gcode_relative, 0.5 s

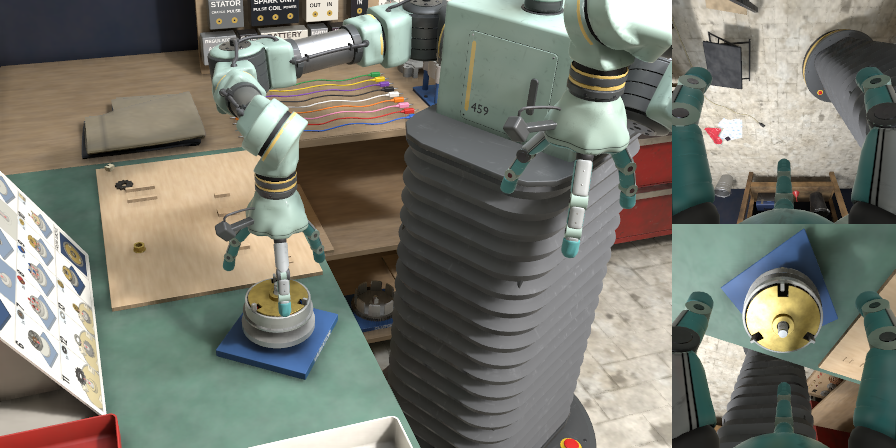R 532 -100 908, 1 0 -100, -59 -81 -1, 142, tips 0 -81 147, 71 41 147, -71 41 147. L 401 273 1133, 0 0 -100, 0 -100 0, 142, tips 0 82 147, 71 -41 147, -71 -41 147. Base. Camera 1159 589 1601, -62 -57 -54, -68 73 2

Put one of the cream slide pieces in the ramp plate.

T1 G91 G1 X-14.8 Y-16.2 Z11.0 A0.3 B1.4 C-1.0 S133.4
T1 M100 (thumb) 0.0 11.8 -0.4
T1 M100 (index) -10.0 -4.9 -0.1
T1 M100 (middle) 8.5 -5.6 0.1
